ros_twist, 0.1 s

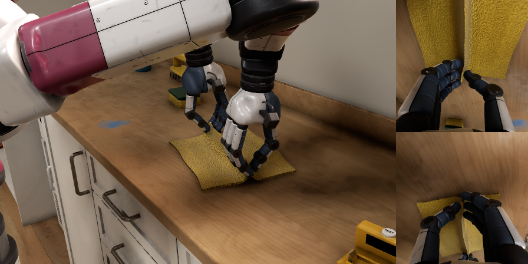R 517 -208 36, -11 3 -99, -96 26 12, 4, tips 0 -11 144, 23 7 146, 0 11 147, -23 8 146. L 569 1 37, 11 -3 -99, -96 26 -12, 5, tips 0 12 145, 23 -9 146, 0 -10 147, -23 -8 146. Camera 39 -833 439, 47 79 -39, 85 -53 -6

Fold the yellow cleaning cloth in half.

right_twist: {linear: {x: 0.003, y: -0.003, z: 0.014}, angular: {x: 0.00, y: 0.00, z: 0.00}}
right_gripper: {position: 0.002}
right_thumb: {thumb_x: 0.000, thumb_y: 0.000, thumb_z: 0.000}
right_index: {index_x: 0.000, index_y: 0.000, index_z: 0.000}
right_middle: {middle_x: 0.000, middle_y: 0.000, middle_z: 0.000}
right_ring: {ring_x: 0.000, ring_y: 0.000, ring_z: 0.000}
left_twist: {linear: {x: 0.002, y: -0.002, z: 0.011}, angular: {x: 0.00, y: 0.00, z: 0.00}}
left_gripper: {position: 0.003}
left_thumb: {thumb_x: 0.000, thumb_y: 0.000, thumb_z: 0.000}
left_index: {index_x: 0.000, index_y: 0.000, index_z: 0.000}
left_middle: {middle_x: 0.000, middle_y: 0.000, middle_z: 0.000}
left_ring: {ring_x: 0.000, ring_y: 0.000, ring_z: 0.000}
